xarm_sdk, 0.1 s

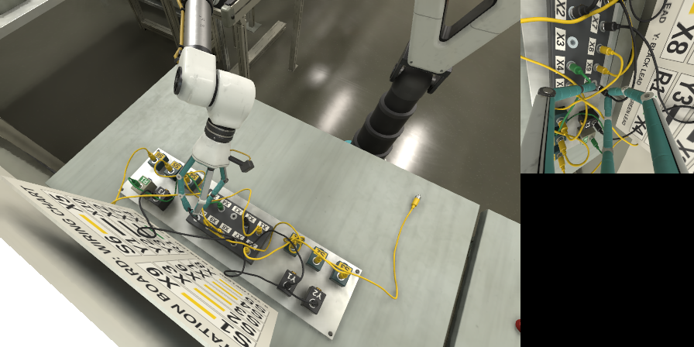R 667 -387 102, 62 -12 -77, 69 -37 62, 22, tips 0 -32 199, 8 4 200, -8 7 200. Base. Camera 771 -139 688, -40 -22 -89, -46 89 -2
arm.set_servo_cartesian([666.7, -387.2, 101.6, 141.5, -8.7, 68.6])
arm.set_gripper_position(106)
arm.move_thumb(0.0, -32.3, 199.2)
arm.move_index(7.8, 4.2, 200.3)
arm.move_middle(-8.3, 6.7, 200.3)
base.move(0.0, 0.0, 0.0)

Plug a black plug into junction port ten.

arm.set_servo_cartesian([666.2, -386.3, 97.3, 142.1, -8.1, 68.9])
arm.set_gripper_position(33)
arm.move_thumb(0.0, -33.2, 199.4)
arm.move_index(-2.3, 3.6, 197.4)
arm.move_middle(1.4, 4.7, 197.3)
base.move(-0.1, 0.0, 0.0)
